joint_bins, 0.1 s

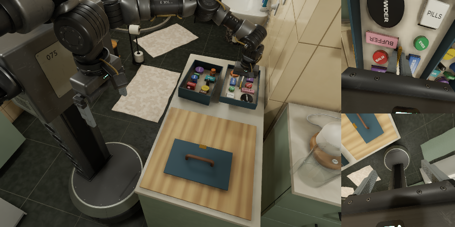R joints 131 19 -85 121 -84 43 -165, 372 -108 460, 0 0 -100, 0 -100 0, 110. L joints 94 43 -131 53 -60 25 -153, 585 557 107, 0 0 -100, -98 -21 0, 8. Torso joints 772. Camera 692 -347 868, -32 56 -77, 86 51 0

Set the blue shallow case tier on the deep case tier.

128 128 128 128 128 128 128 255 131 129 128 130 126 128 128 1 128
